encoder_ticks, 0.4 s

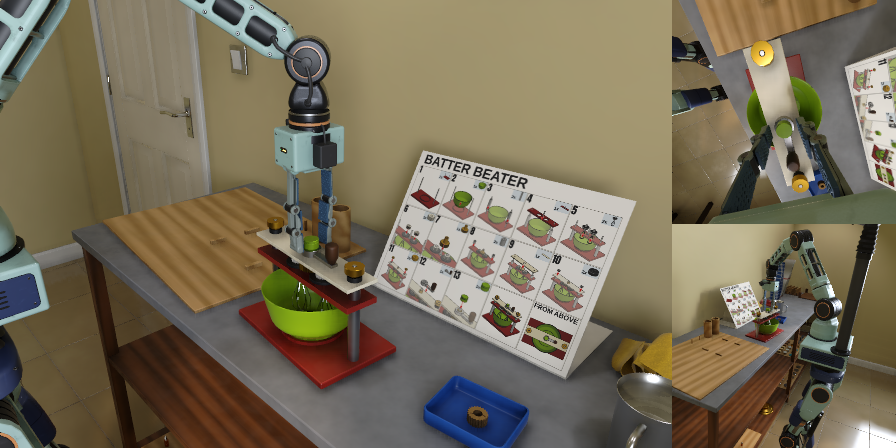R joints 16 32 -23 93 14 57 52, 465 -285 196, 0 0 -100, 100 -10 0, 44. Torso joints 435. Base. Camera -59 -905 559, 63 67 -39, 73 -68 0
2235,2415,1786,3112,2212,2702,2635,44,435,0,0,2048

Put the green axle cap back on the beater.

2224,2369,1773,3090,2192,2766,2649,44,436,0,0,2048
